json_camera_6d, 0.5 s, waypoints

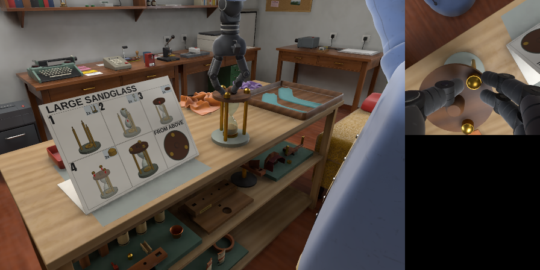R 89 -165 943, 1 90 44, -99 7 -14, 24, tips 0 -24 177, 15 22 178, -15 23 178. Base. Camera 493, -1 -90 -44
{"arm": {"position": [0.089, -0.165, 0.943], "rotation": [0.156, 0.433, -0.888, -0.988, 0.075, -0.137], "gripper": 0.024, "thumb": [0.000, -0.024, 0.177], "index": [0.015, 0.022, 0.178], "middle": [-0.015, 0.023, 0.178]}, "base": [0.000, 0.000, 0.000]}

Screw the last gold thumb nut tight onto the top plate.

{"arm": {"position": [0.087, -0.166, 0.945], "rotation": [0.897, 0.187, -0.401, -0.442, 0.394, -0.806], "gripper": 0.024, "thumb": [0.000, -0.024, 0.177], "index": [0.015, 0.022, 0.178], "middle": [-0.015, 0.022, 0.178]}, "base": [0.000, 0.000, 0.000]}
